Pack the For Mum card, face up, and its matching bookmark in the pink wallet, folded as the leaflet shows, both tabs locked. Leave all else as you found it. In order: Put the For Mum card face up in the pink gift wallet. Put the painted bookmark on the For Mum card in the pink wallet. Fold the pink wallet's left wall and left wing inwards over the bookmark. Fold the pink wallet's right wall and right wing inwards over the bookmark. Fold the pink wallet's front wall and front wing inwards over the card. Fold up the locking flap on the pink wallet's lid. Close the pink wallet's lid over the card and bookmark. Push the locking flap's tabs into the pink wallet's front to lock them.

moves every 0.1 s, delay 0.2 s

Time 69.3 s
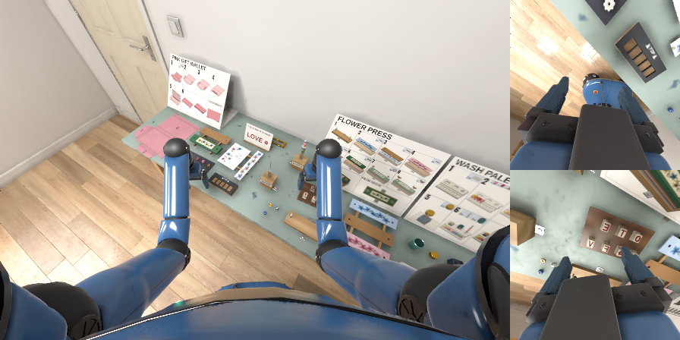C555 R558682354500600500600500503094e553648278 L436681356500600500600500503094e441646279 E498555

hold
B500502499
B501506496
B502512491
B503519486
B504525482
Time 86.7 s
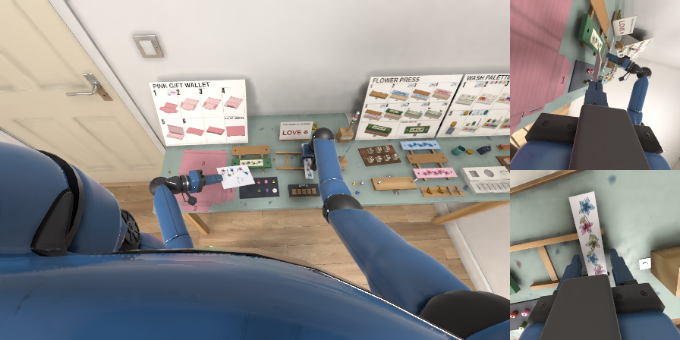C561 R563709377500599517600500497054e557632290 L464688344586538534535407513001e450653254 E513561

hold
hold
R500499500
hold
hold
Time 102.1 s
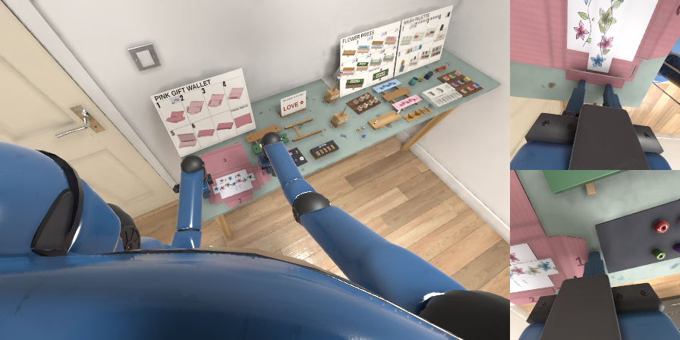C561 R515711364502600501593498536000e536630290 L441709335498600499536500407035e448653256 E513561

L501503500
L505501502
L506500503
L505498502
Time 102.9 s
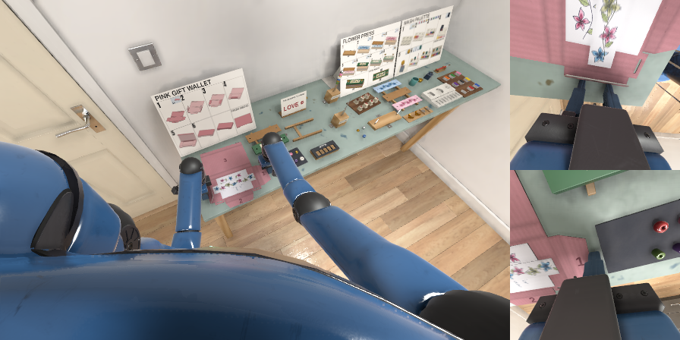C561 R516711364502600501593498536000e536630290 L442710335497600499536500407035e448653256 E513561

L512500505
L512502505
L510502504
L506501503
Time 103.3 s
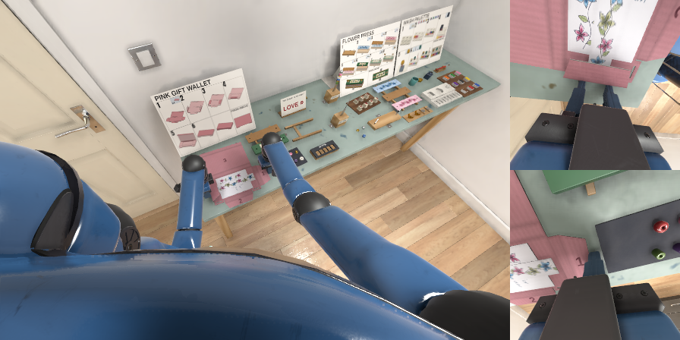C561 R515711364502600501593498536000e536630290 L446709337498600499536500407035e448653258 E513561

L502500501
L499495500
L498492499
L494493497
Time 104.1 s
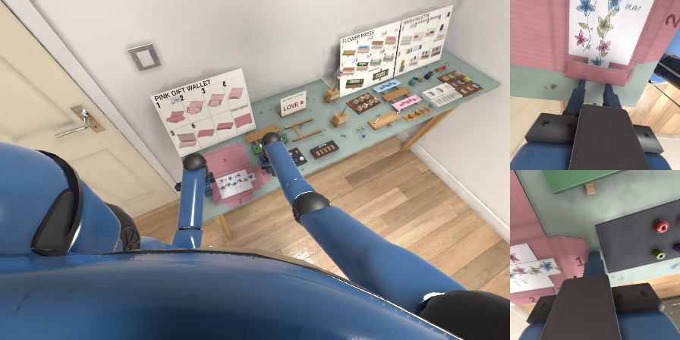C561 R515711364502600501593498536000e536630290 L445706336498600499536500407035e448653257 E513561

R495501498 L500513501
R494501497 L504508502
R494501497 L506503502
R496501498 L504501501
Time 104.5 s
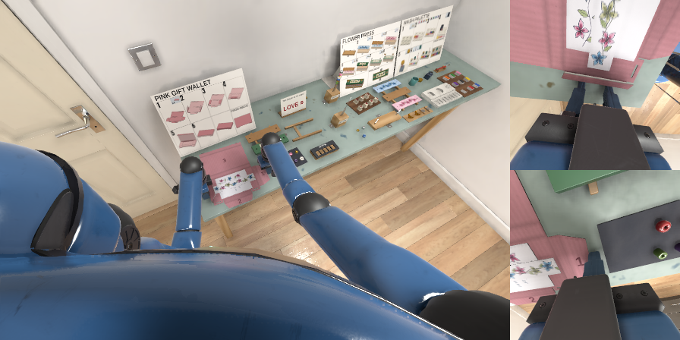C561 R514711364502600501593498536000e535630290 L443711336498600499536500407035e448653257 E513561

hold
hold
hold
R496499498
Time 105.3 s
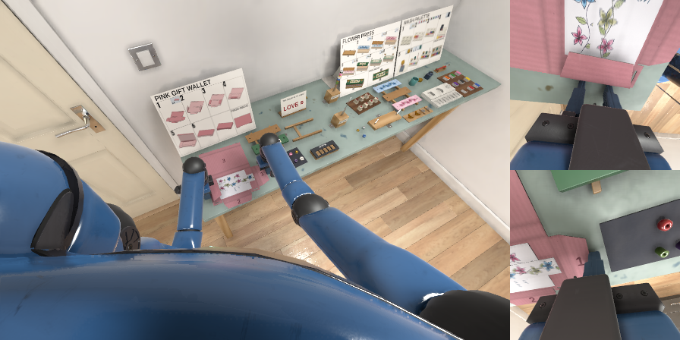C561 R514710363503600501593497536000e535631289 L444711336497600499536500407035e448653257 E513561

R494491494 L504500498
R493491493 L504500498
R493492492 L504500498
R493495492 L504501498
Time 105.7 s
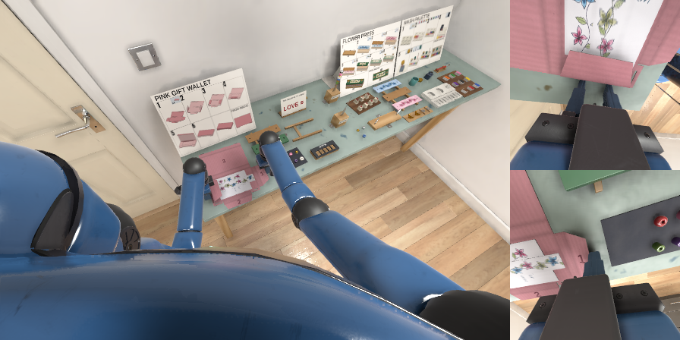C561 R513706362503600501593497536000e535633286 L444711335497600499536500407035e448653256 E513561

R493497492
R488502492 L503500499
R484508491
R484510493
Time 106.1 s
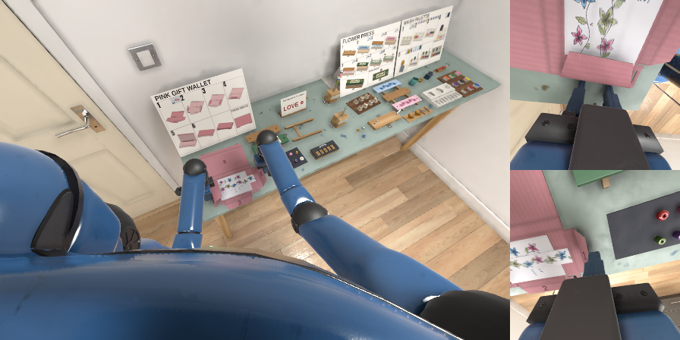C561 R510703360502600502593498536000e535634284 L445711334497600499536500407035e448653255 E513561

R486507495
R490506496 L500500500
R495505498
R503504502
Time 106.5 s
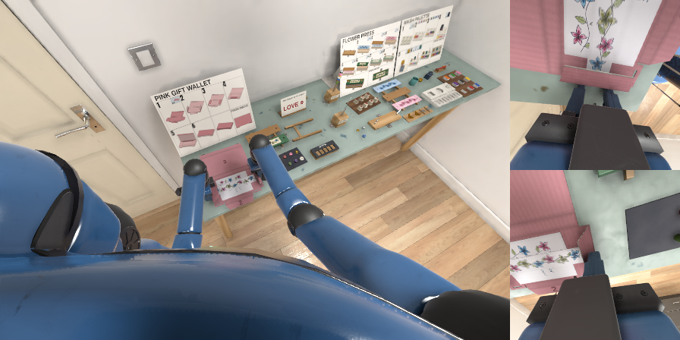C561 R503707356502600501593498536000e532634283 L445711334498600499536500407035e448653255 E513561

R510504505
R513506505
R512507504
R506505502
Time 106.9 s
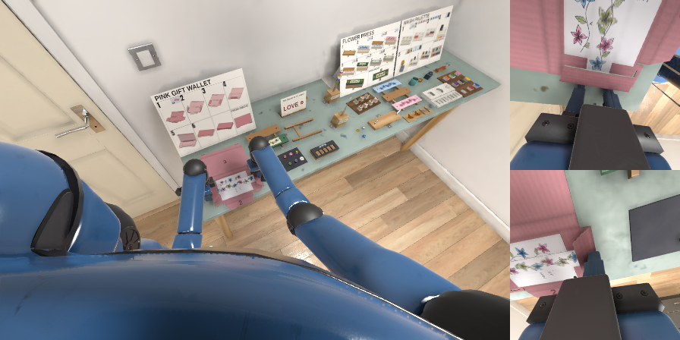C561 R505709358502600501593498536000e533633285 L445711334498600499536500407035e448653255 E513561

R499502499
R494500497
R492499497
R494498498
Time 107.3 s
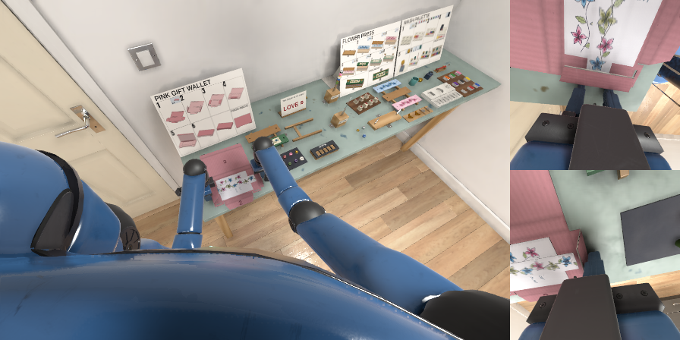C561 R507711358502600501593498536000e533633285 L445711334498600499536500407035e448653255 E513561

R495496498
R495494498
R493494497
R490497496
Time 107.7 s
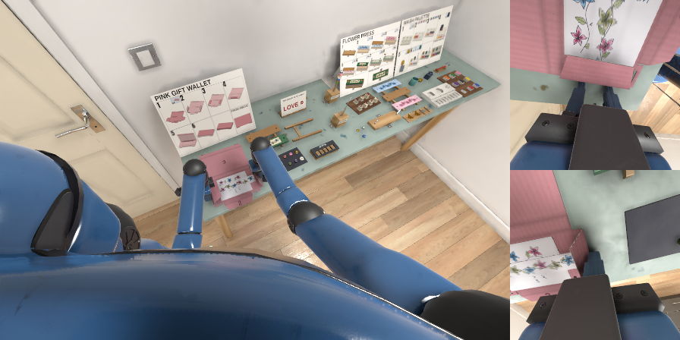C561 R505709358503600501593497536000e532634284 L445711334497600499536500407035e448653255 E513561

R488500495
R487504494
R489507495
R495508497 L502500502500500499500
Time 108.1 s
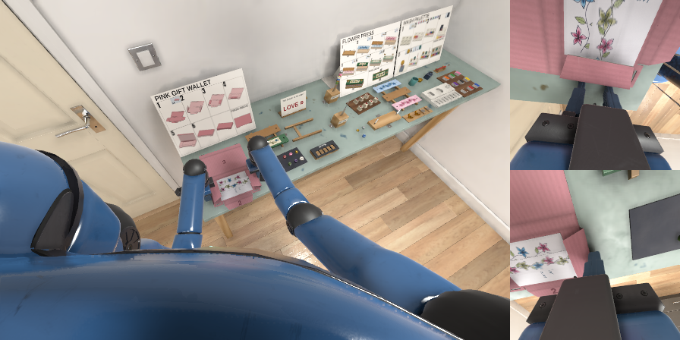C561 R502707357502600501593497536000e531634284 L445711334497600499536500407035e448653255 E513561

R499505499
R501498500
R503492501
R506492502 L500500499
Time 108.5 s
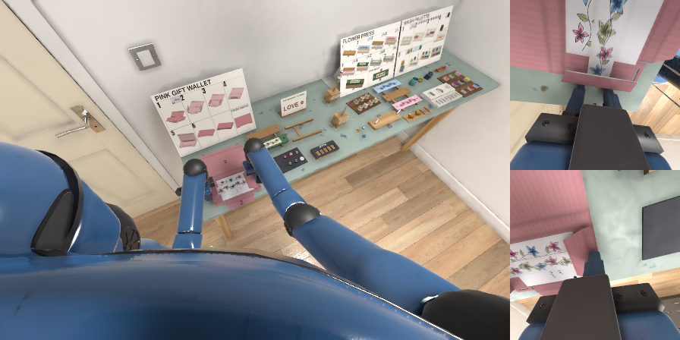C561 R499708355502600501593498536000e530634283 L445711334498600499536500407035e448653255 E513561

R510494503 L498499498
R515496506 L492496496
R519497505500498500514 L486492497
R522493490500489500507 L481482511
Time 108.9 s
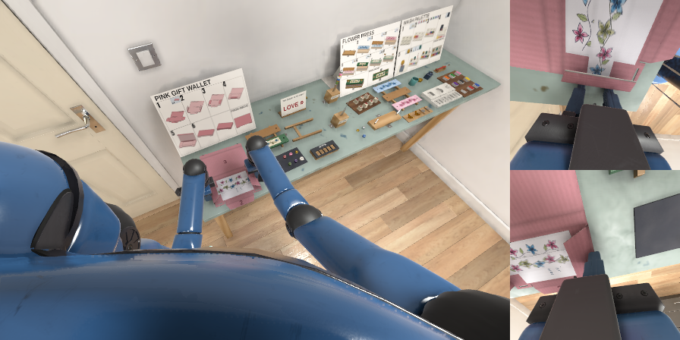C561 R503705356502600501593498536000e533634283 L445711334498600499536500407035e448653254 E513561

R524490472499480500532 L479475528500500500489
R518493461499474500500 L482481540
R511498457499471500540 L487492547500500500478
R506501455499471500540 L490498550
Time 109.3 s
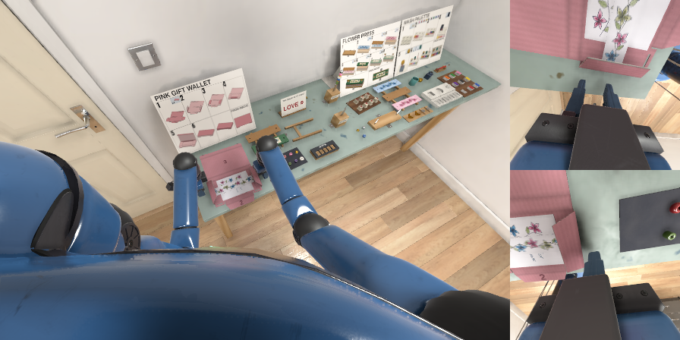C561 R513702347501600501580499560004e539643271 L435702344499600499536500407035e447652266 E513561

R502502455499470500540 L492500551500500501486
R497503458499470500540 L496500549
R492503462499470500540 L502500547501500500495
R484503466499470500540 L510501545
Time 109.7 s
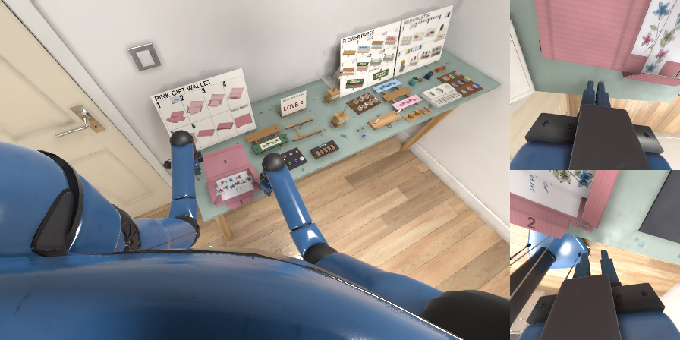C561 R514703327501600500545499589045e544650254 L432702367498600499536499407003e444647288 E513561

R477503470499471500531 L518503544
R471503474499471500500 L526504542501500500500
R466504477498471501506 L532505539502500500500
R465503480498472501500 L535504535502500499500
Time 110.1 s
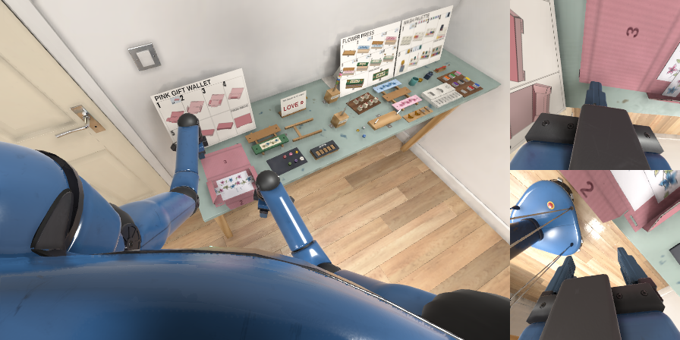C561 R506704315501600500507500600091e545651246 L438703384499600499536500407000e445638307 E513561

R467502482499475501500 L533503531502500499500
R478501488500484501500 L522501520
R491500494500493500500 L510500508
hold
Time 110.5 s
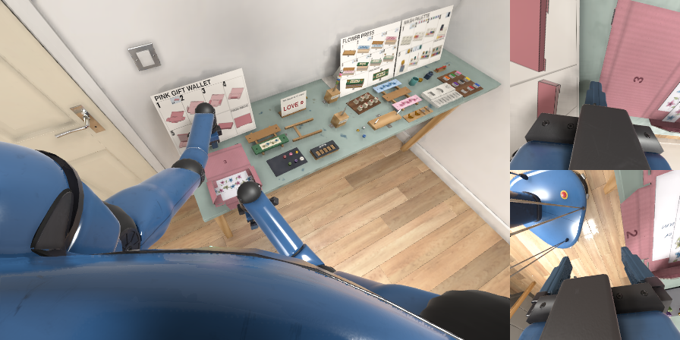C561 R491705307501600499467501594094e541651246 L452705399499600501536501407000e450627321 E513561

hold
R500500500
hold
R500502500 L500502500
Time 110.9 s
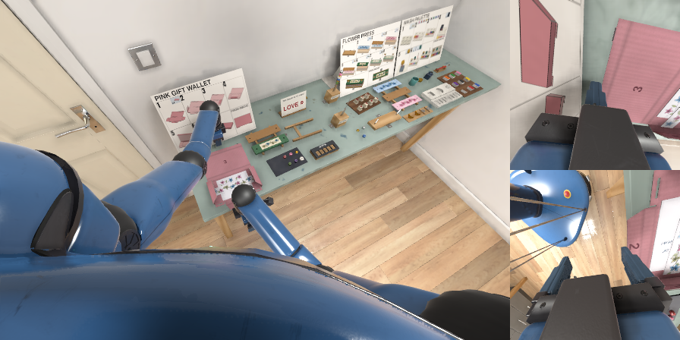C561 R490705306501600499464502593094e541651246 L454705400499600501536502407000e451626322 E513561

R501512501 L501509501
R503522502500499500500 L501515501
R502522502 L501515501500499500500
R500517501 L500510500
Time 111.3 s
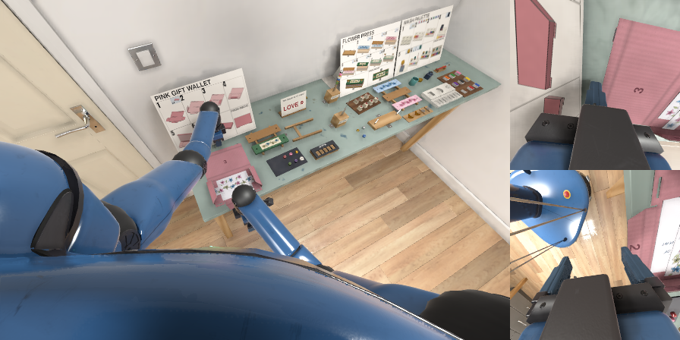C561 R491710307501600499463502593094e541651246 L454709400499600501536501407000e451624324 E513561

R499507502 L501505497
R498498504 L501502496
R498493506 L501502495
R498492507 L501502495
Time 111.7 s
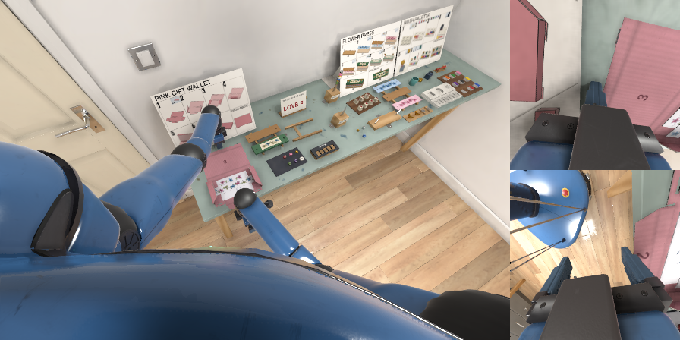C561 R490715307501600499463502593094e541651247 L454711400499600502537502407000e451623324 E513561

R497492507
R498493506
R498495505
hold
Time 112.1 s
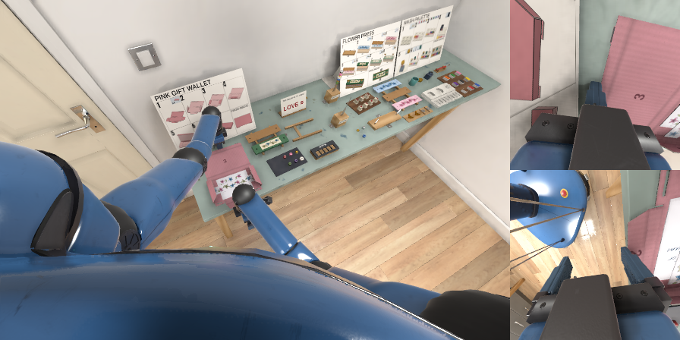C561 R490712310501600498463502593093e539650249 L454711399499600502537503407000e451625323 E513561

L501502496
hold
hold
R497496505
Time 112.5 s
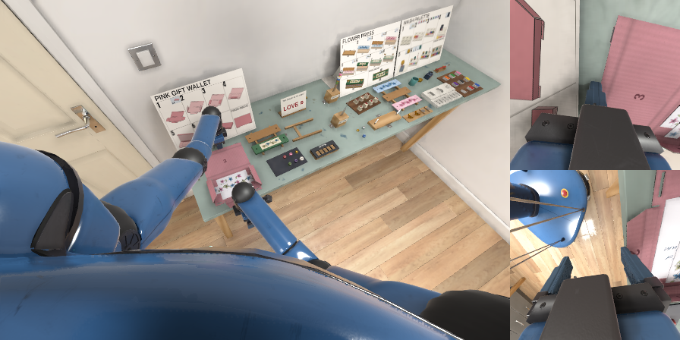C561 R490711310501600498463503593093e539650250 L454711399499600503537503407000e451625323 E513561

R497492507
R496490508
R496491508
R497493508
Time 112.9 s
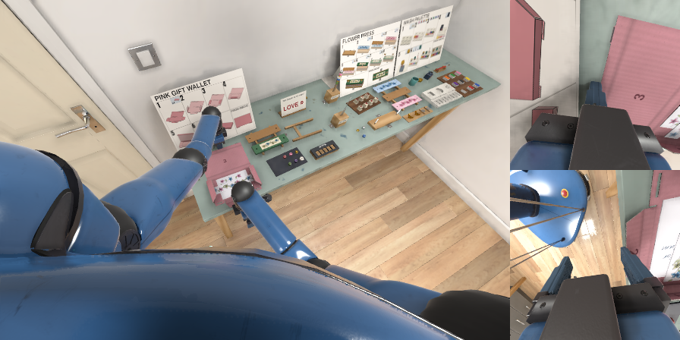C561 R489709311501600498463503593092e538650251 L454711400499600503537503407000e451625323 E513561

R497496507
R497499507
R497502508
R497504508
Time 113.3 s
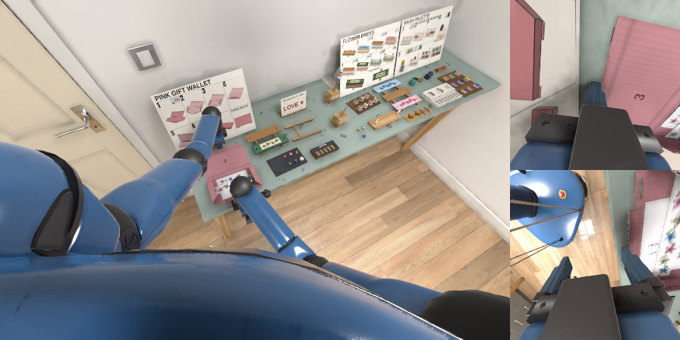C561 R488706315501600499463501593094e537649253 L454711399499600503537503407000e451625323 E513561

R497504508
R497504507
R498504505
R499503503
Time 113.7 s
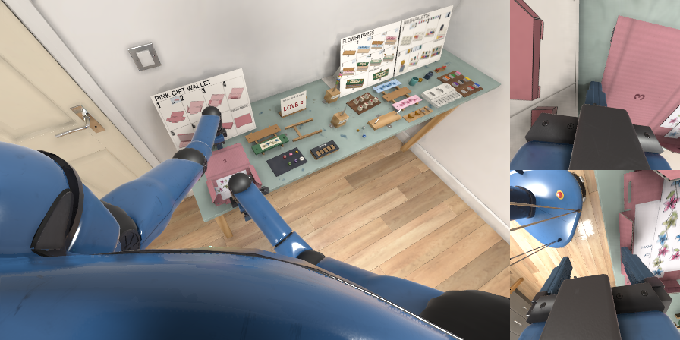C561 R486708318501600499463502593094e535648256 L454711399499600502537502407000e451625323 E513561

R500503500
R502502495
R504502490
R505503488
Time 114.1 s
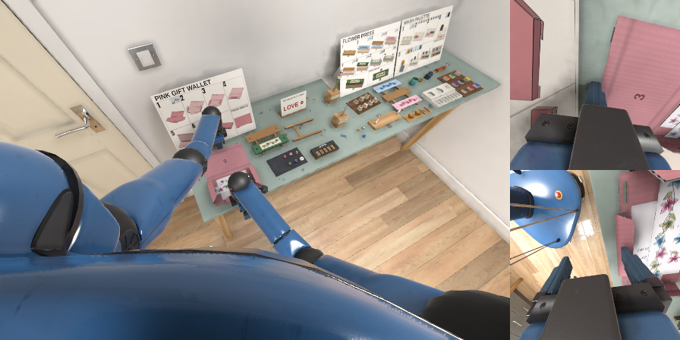C561 R486709319501600499463501593094e535648256 L454711399499600502537502407000e451625323 E513561

R505504489
R502503495
R499502501
R497501507
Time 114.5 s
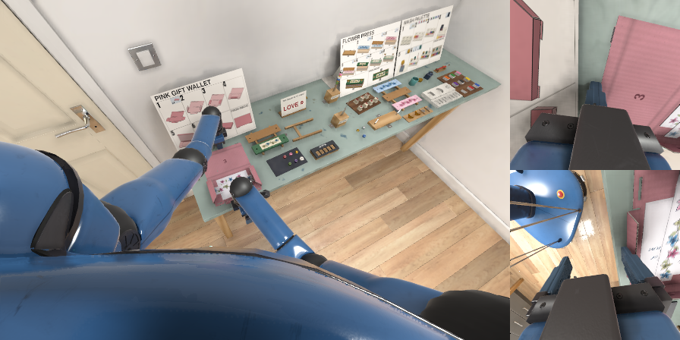C561 R488710315501600499463501593094e537649253 L454711399499600502537502407000e451625323 E513561

R496500510
R496497508
R497495507
R497493507
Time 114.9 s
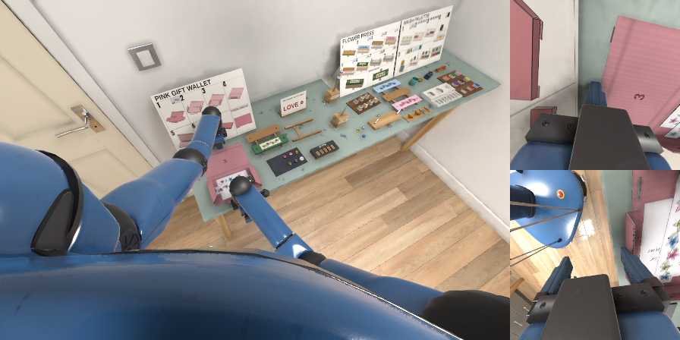C561 R487711317501600498463502593092e535648255 L454711400499600503537503407000e451625323 E513561

R496492508
R495495510
R495498513
R494502514
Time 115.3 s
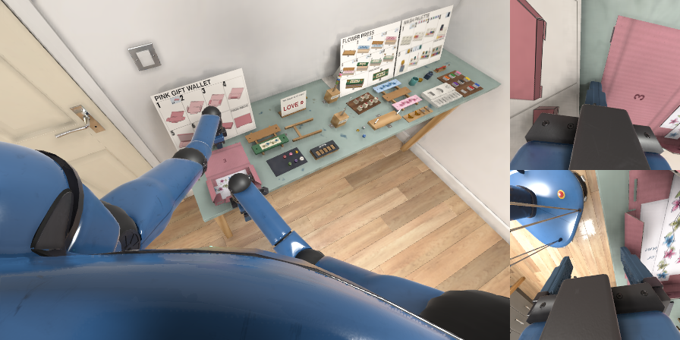C561 R486708318501600497463503593091e534647257 L454711400499600503537504407000e451625323 E513561

R495506512
R496502509
R499500504
R500499501
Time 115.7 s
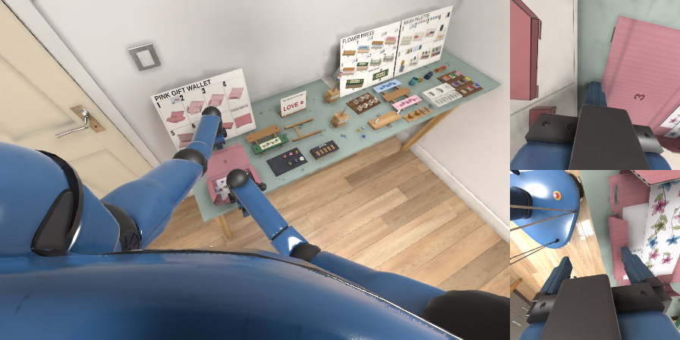C561 R484709323501600498463502593094e532646260 L454711399499600502537502407000e451625323 E513561

R500498499
R501494498
R502491496
R503492493
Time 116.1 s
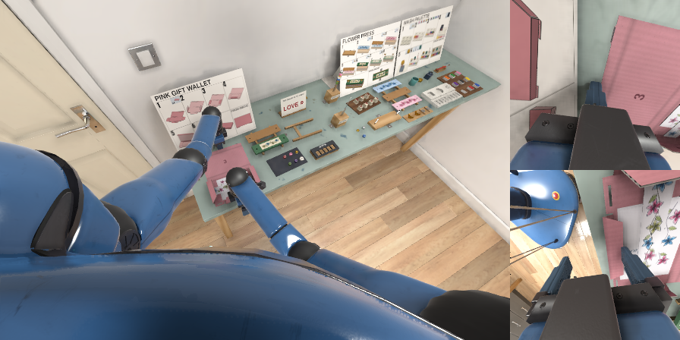C561 R484708323501600499463501593094e532646260 L454711399499600502537502407000e451625323 E513561

R504495489
R505501487
R505507488
R503513493 L501502496
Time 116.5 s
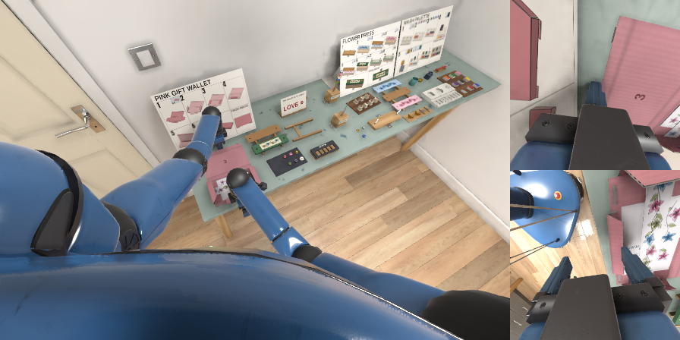C561 R485705320501600499463501593094e534647256 L454711399499600502537502407000e451625323 E513561

R500515500 L502502494
R498510504 L503502493
R498504505 L503502493
R499504503 L501502495
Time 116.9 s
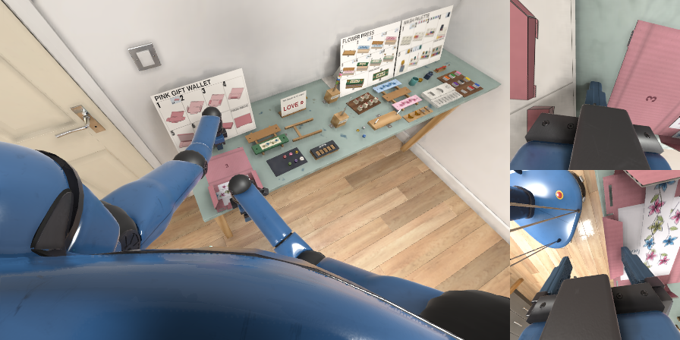C561 R486710318501600499463501593094e535648256 L455711398499600502537502407000e451627321 E513561

hold
hold
hold
R500503503
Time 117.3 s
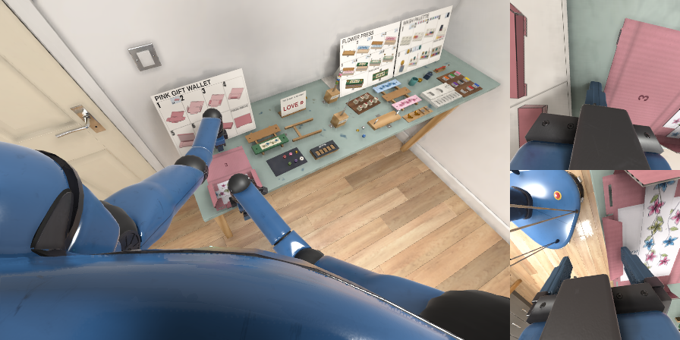C561 R485710319500600500463500593093e534648257 L455711397499600502537502407000e451628320 E513561

R499502506
R498501507
R498501506
R498499505
R498497506
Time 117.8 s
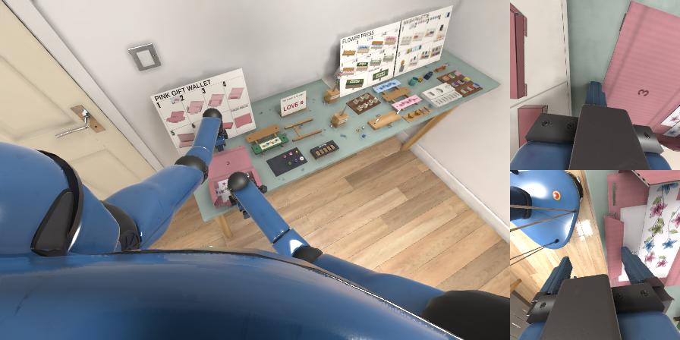C561 R485710321501600499463501593093e533647259 L455711396499600502537502407000e451628320 E513561

R498493507
R498491506
R498489505
R498487504
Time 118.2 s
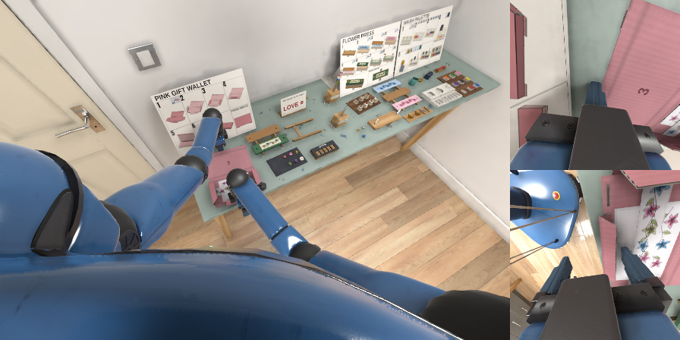C561 R484707324501600499463502593094e532646261 L455711396499600501537501407000e451628319 E513561

R499486502
R501486498
R503489492
R505494486
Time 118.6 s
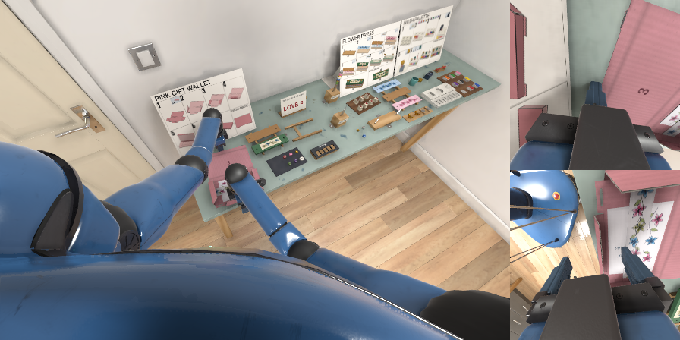C561 R484701324501600499463501593094e531645261 L455711396500600501537501407000e451628319 E513561

R507499483
R508502482
R507504485
R504505490
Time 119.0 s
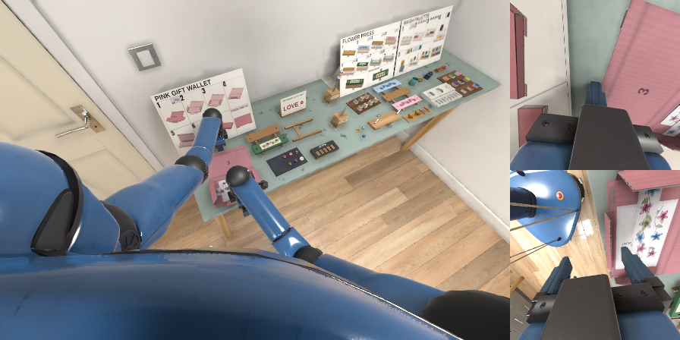C561 R486700318501600499463501593094e535648255 L455711396499600501537501407000e451628320 E513561

R501505495
R501504498
hold
hold
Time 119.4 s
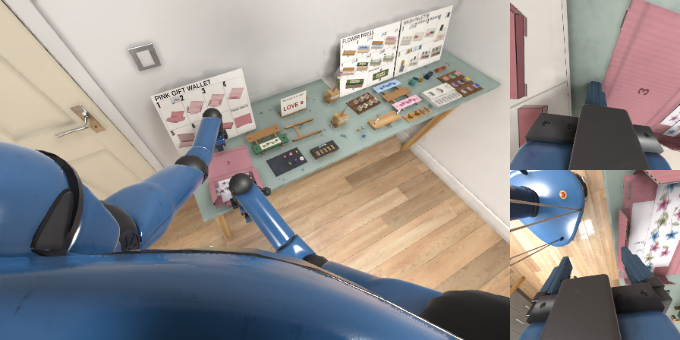C561 R488702314501600499463501593094e537649252 L455711396499600501537501407000e451628320 E513561

hold
R498501496500504500500 L501500502500504500500
R497504492500507500500 L503499504500507500500
R498509492500505500500 L507498505500505500500
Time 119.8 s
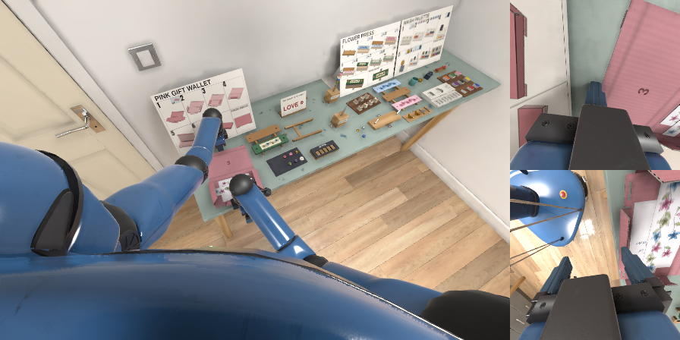C561 R488702313501600499465501594094e537649252 L455711396499600501535501406000e451628320 E513561

R501514494 L509498505
R501517496 L509500503
R500516499 L507502501
R499510503 L503503498
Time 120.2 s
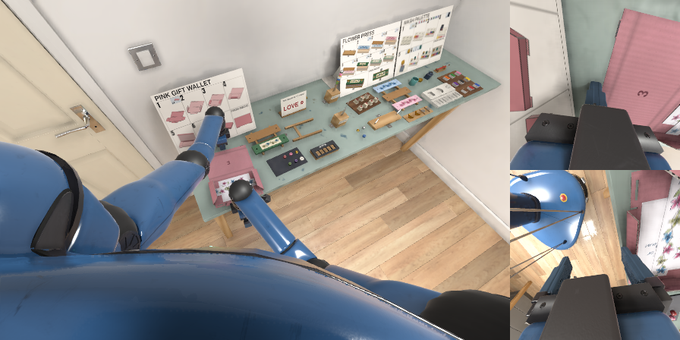C561 R487709310501600499470502595094e538650250 L459711398499600501531501405000e453625322 E513561

R498504506 L502502498
R498501507
R498500506 L501502498
R498499506
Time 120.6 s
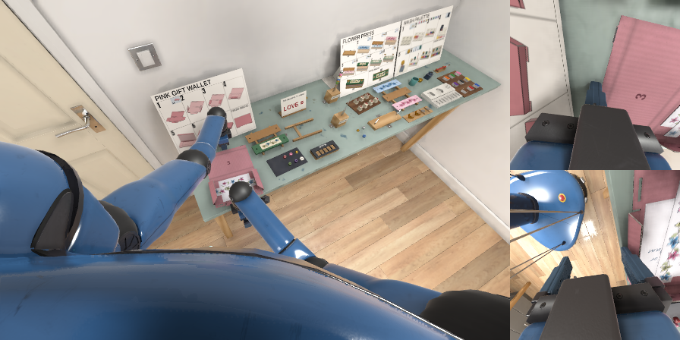C561 R487711312501600499470502595094e537649252 L460711398499600501531502405000e454626322 E513561

R498499506
hold
R499500504
R499500504
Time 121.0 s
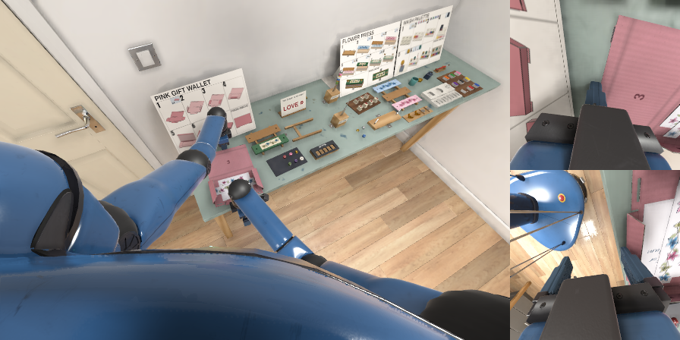C561 R486711313501600498470502595092e536649253 L460711398499600502531502405000e454626322 E513561

hold
hold
R499497504
R498494505
